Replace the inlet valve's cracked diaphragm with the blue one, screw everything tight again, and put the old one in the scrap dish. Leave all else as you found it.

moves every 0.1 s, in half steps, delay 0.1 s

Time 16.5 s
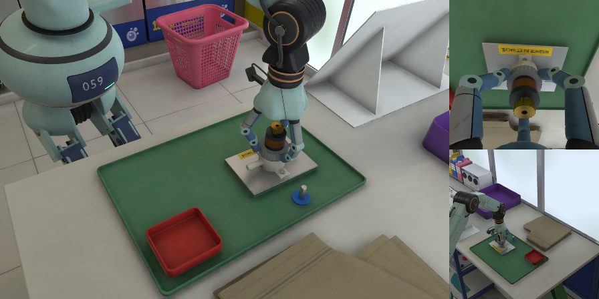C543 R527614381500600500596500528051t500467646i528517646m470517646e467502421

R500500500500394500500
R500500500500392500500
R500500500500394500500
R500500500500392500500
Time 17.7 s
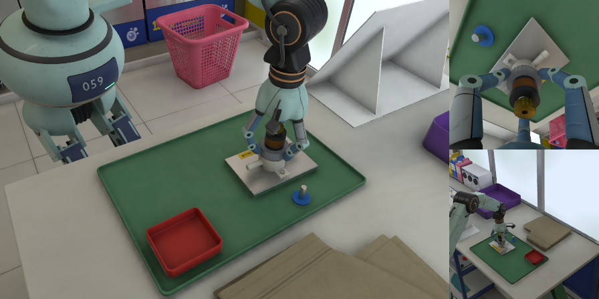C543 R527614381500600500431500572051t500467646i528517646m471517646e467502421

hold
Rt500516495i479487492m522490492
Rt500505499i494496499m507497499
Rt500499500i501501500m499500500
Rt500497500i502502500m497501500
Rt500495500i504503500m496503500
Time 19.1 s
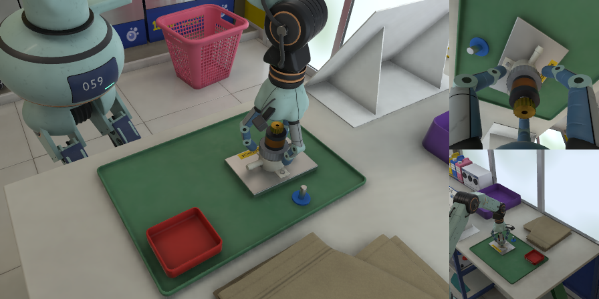C543 R527614381500600500459500591066t500459646i535521646m465520646e467502421

R500500500499604501500
R500502500499606501500
R500500500500606500500
R500500500500606500500
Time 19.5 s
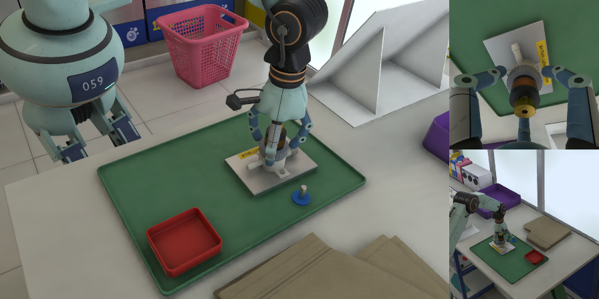C543 R527614381500600500537500593066t500459646i535521646m465520646e467502421

R500500500499606501500
R500500500499608501500
R500500500499608499500
R500500500499606499500
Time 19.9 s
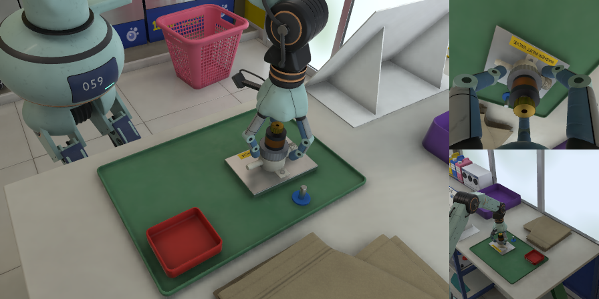C543 R527614381500600500596500527066t500459646i535521646m465520646e467502421

R500500500500604500500
R500500500500606500500
R500500500500608500500
R500500500500608500500
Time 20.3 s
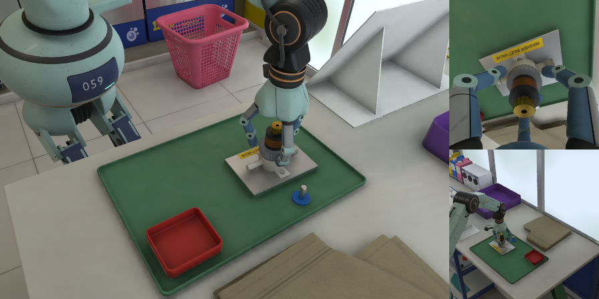C543 R527614381500600500591500458066t500459646i535521646m465520646e467502421

R500500500500606500500
R500500500499606501500
R500500500499608501500
R500500500499606499500
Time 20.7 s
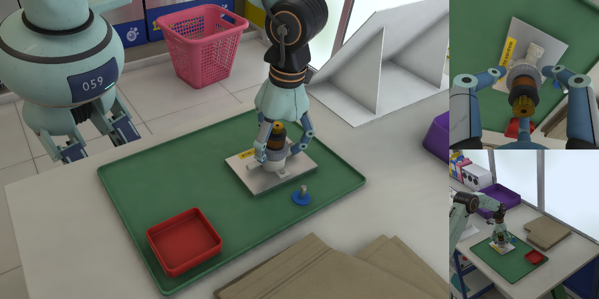C543 R527614381500600500532500405066t500459646i535521646m465520646e467502421

R500500500499608499500
R500500500500606500500
R500500500500606500500
R500500500499608501500
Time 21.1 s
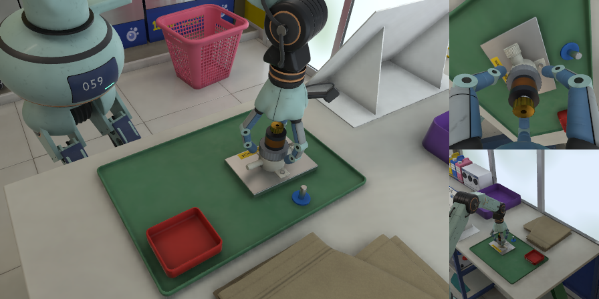C543 R527614381500600500453500412066t500459646i535521646m465520646e467502421

R500500500499606501500
R501500501499604499500
R500500500499606499500
R500500500500602500500
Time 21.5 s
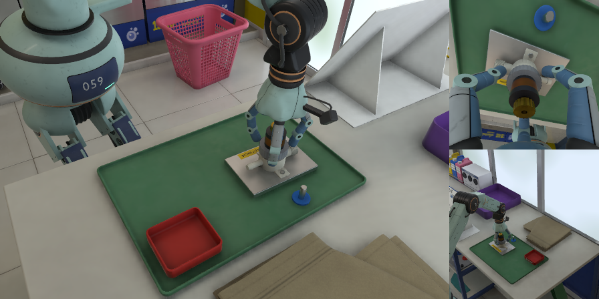C543 R527614381500600500401500484066t500459646i535521646m465520646e467502421

R500500500500592500500
R500500500499572501500
R500500500499540501500
R500500500500512500500
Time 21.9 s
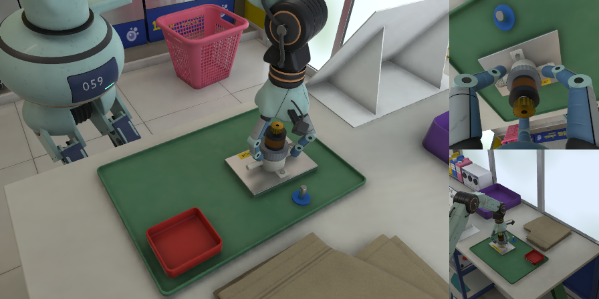C543 R527614381500600500406500535066t500459646i535521646m465520646e467502421

hold
hold
Rt500505500i496497500m504498500
hold
Rt500505500i496497500
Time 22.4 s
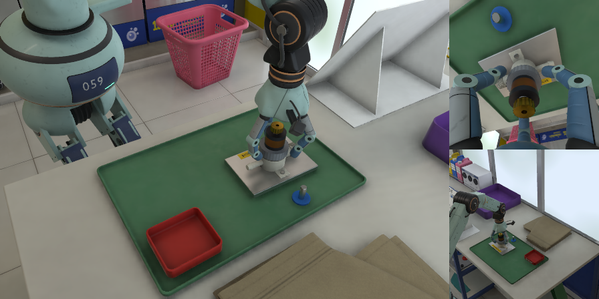C543 R527614381500600500407500536064t500460646i534520646m465520646e467502421

Rt500505500i496498500m504498500
Rt500501500i496498500m503498500
Rt500499500i499500500m499500500
Rt500510497i489493496m511493497
Rt500520493i478487490m522487491
R500500500500494500500t500526490i471483485m530483486
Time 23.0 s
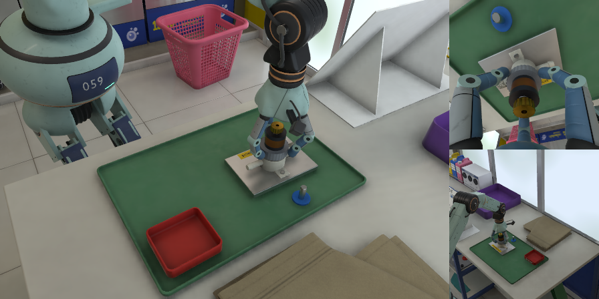C543 R527614381500600500407500536054t500465646i530517646m469518646e467502421

R500500500500466500500t500524491
R501498501500436500500i472483486
R501498501500414500500
R501498501500400500500
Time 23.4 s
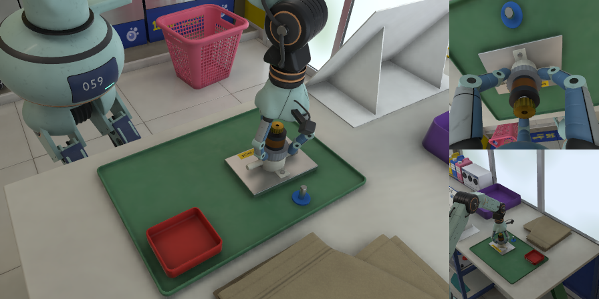C543 R527614381500600500401500511051t500467646i529517646m471516646e467502421

R500498503500394500500
R500500503503394500500
R500500503503392500500
R500498503500392500500
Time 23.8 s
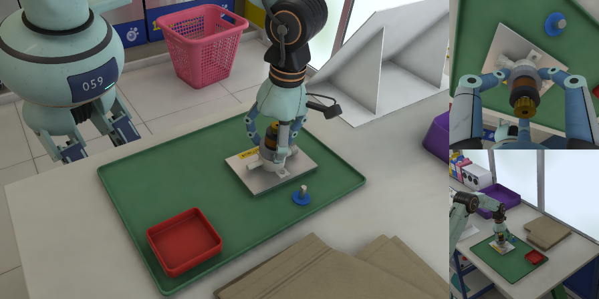C543 R527614381500600500422500438051t500467646i529517646m471517646e467502421

R500498503500394500500
R500500503501394501500
R499500501503394500500
R499498501501394499500
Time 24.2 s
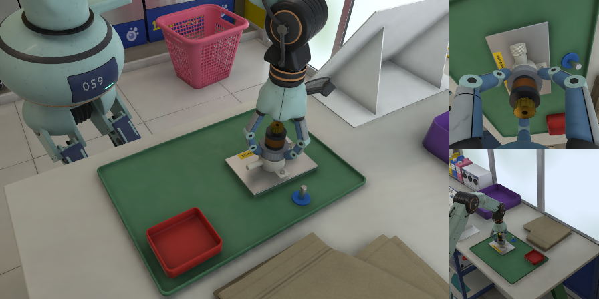C543 R527614381500600499492499400051t500467646i528517646m471517646e468502421

R500500503500394500500
R500500503501394501500
R499500501501392501500i473481486m530485486
R499500501503392500500
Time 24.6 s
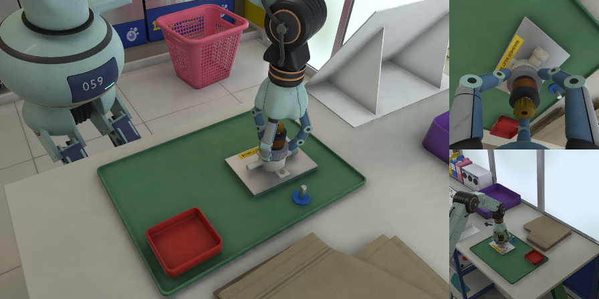C543 R527614381500600499566500425051t500467646i528518646m470517646e467501421

R499500501503394500500
R499500501501394501500
R499500501500394500500
R499500501500396500500
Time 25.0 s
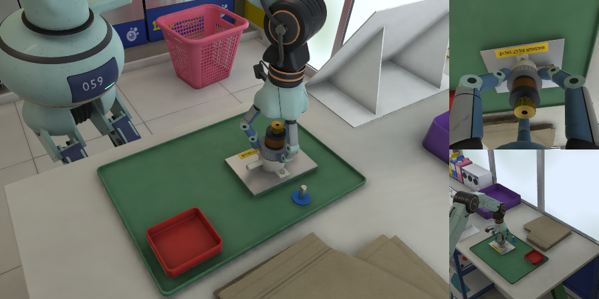C543 R527614381500600500600500498051t500467646i529517646m471517646e467501421

R499500501501394501500
R499500501501392501500
R499500501501392501500
R499500501501394501500
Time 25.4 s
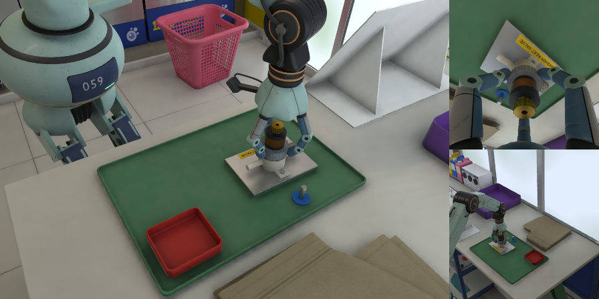C543 R527614381500600500570500571051t500467646i529517646m471517646e467501421

R499500501500394500500
R499500501500394500500
R499500501501394501500
R499500501501396501500
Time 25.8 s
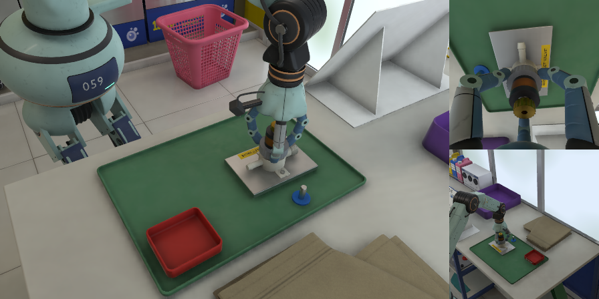C543 R527614381501600500497500600051t500467646i529517646m471517646e467501421

R499500501500408500500
R499500501500428500500
R499500501500462500500m529486486
R497500500500488500500
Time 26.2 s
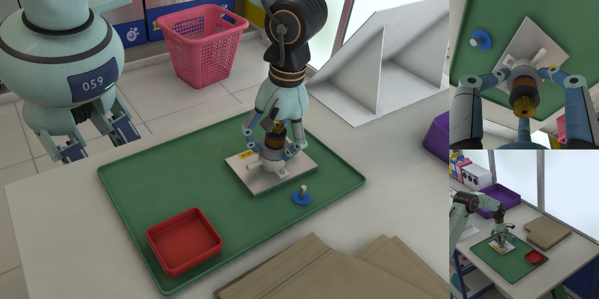C543 R527614381500600500434500575051t500467646i529516646m471517646e467502421

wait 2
Rt500516495i480487492m521490492
Rt500505499i494496499m506497499
Rt500499500i501501500m499501500
Rt500497500i503502500m497502500
Rt500496500i504503500m496503500
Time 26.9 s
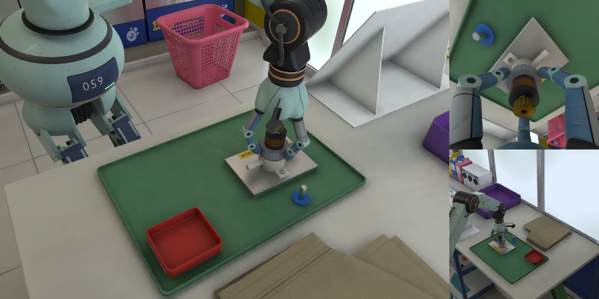C543 R527614381500600500430500572055t500464646i531517646m469518646e467501421

Rt500495500i505503500m495503500
Rt500496500m497502500
Rt500498500
R503500500500506500500
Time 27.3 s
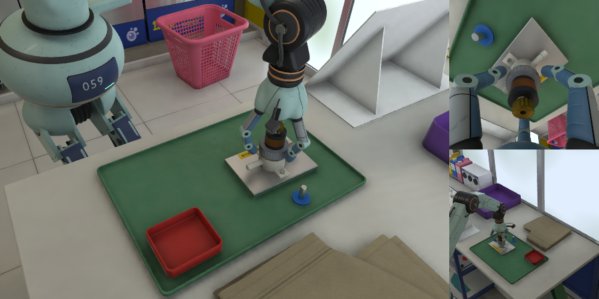C543 R527614381500600500430500572065t500459646i535520646m465520646e467501421

R503500500500534500500i500501500
R500500500500564500500
R500500500499584501500
R500500500499594501500
